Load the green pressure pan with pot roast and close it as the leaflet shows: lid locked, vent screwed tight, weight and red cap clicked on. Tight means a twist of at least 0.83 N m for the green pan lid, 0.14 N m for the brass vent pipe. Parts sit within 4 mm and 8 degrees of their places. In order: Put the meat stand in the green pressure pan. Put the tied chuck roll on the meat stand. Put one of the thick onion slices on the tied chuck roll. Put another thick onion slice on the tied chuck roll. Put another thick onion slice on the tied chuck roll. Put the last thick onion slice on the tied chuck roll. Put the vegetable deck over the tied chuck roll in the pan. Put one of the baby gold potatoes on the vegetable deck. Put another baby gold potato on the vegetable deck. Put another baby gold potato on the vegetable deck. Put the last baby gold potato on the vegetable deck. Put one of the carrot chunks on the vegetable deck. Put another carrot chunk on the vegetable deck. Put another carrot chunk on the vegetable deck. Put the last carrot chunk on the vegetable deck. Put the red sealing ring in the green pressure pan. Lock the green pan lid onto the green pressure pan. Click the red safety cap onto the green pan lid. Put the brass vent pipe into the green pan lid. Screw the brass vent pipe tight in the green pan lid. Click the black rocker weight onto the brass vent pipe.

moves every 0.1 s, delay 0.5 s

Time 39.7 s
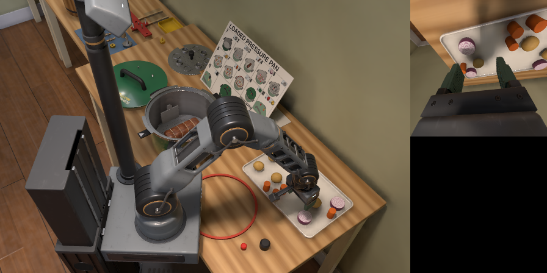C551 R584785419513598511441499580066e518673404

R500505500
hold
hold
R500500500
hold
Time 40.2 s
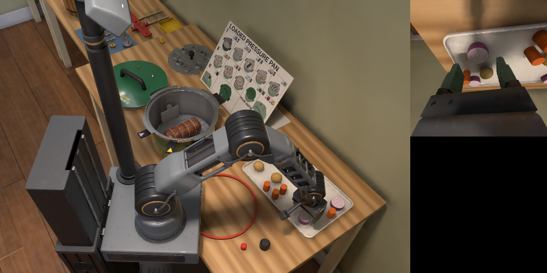C551 R589797416513599511434500575066e529683403

hold
R501511500
R501521500
R500524500
R500519500
R500510500
R500503500
hold
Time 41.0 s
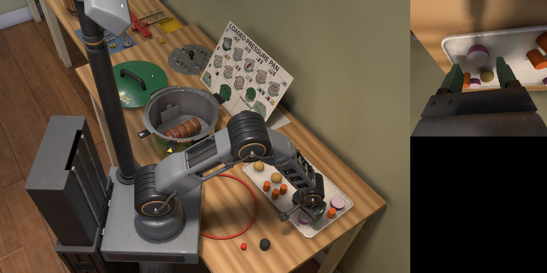C551 R589801416513599511434500575066e530684403

R500500500500500500478
R500501500
hold
hold
R500500500
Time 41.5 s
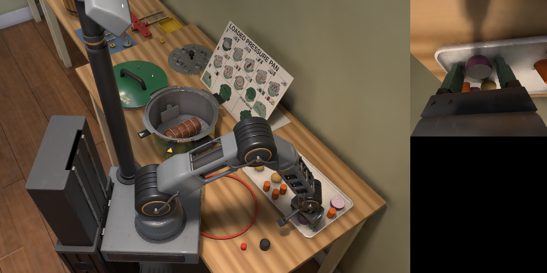C551 R589808416513598511434500575066e534690404

hold
hold
R500500500500500500494
hold
hold
hold
